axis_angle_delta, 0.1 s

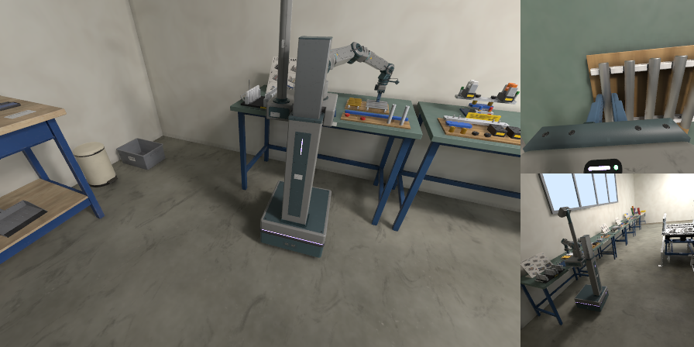R 624 -418 31, 0 0 -100, -100 8 0, 15. Base. Camera -1295 -133 569, 78 26 -57, 31 -95 0

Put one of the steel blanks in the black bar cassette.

position: 0.1 0.0 3.9; rotation: -0.81 -0.55 0.18 0.1; gripper: 0.0
base: 0.0 0.0 0.0
